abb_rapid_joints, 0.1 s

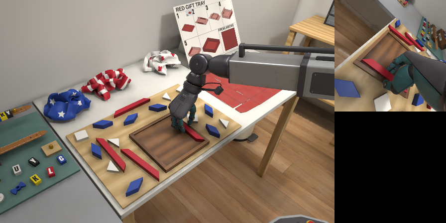R joints -31 77 171 25 -71 -77, 567 386 838, 4 -22 -98, -19 96 -22, 26, tips 15 27 122, 24 68 123, 7 68 123, -9 30 75, -17 31 66. Torso joints 701. Base. Camera -9 816 1492, 66 -40 -64, -49 -87 4
MoveAbsJ [-30.7,77.3,171.4,24.5,-70.9,-77.4], vmax, fine, tool0;
g_MoveTo 26.0;
Set_thumb [15.2,26.9,122.0];
Set_index [23.7,68.2,123.1];
Set_middle [6.6,67.7,122.9];
Set_ring [-8.6,30.1,75.3];
Set_little [-17.3,31.0,65.7];
Set_torso [701.2];
Set_base [0.0,0.0,0.0];

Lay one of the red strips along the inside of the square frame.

MoveAbsJ [-30.4,77.3,170.6,24.5,-71.1,-77.6], vmax, fine, tool0;
Set_thumb [15.1,26.8,122.0];
Set_index [23.7,67.2,123.0];
Set_middle [6.6,66.8,122.8];
Set_ring [-8.5,30.5,76.5];
Set_little [-17.3,32.1,67.7];
